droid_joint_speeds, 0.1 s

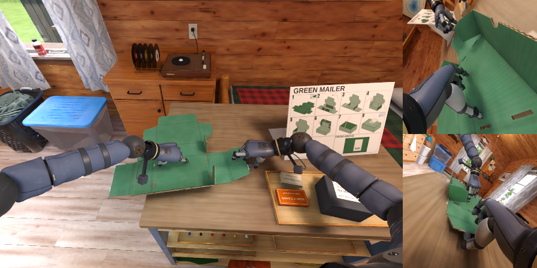R joints 19 53 -30 84 120 -59 -84, 489 -258 42, 14 42 -90, 27 85 44, 30, tips 16 16 107, 16 78 108, 6 43 75, -10 41 66, -21 39 59. L joints 70 25 -100 78 93 -29 -53, 571 -1 13, 33 -4 -94, 4 100 -3, 69, tips 14 12 122, 15 -101 125, 7 -43 74, -10 -40 66, -22 -39 59. Torso joints 759. Base. Head -12 46. Camera 122 -19 632, 68 -15 -72, -22 -98 0

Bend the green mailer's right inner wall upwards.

[0.04, -0.07, 0.04, 0.11, 0.08, -0.03, 0.09, 0.70, 0.000, 0.000, 0.000, 0.000, 0.000, 0.000, 0.000, 0.000, 0.000, 0.000, 0.000, 0.000, 0.000, 0.000, 0.000, -0.01, -0.01, 0.01, -0.02, 0.02, -0.01, -0.03, 0.44, 0.051, 0.001, 0.002, 0.000, 0.000, 0.000, 0.000, 0.000, 0.000, 0.000, 0.000, 0.000, 0.000, 0.000, 0.000, 0.000, 0.000, 0.000, 0.00, 0.00, 0.00]
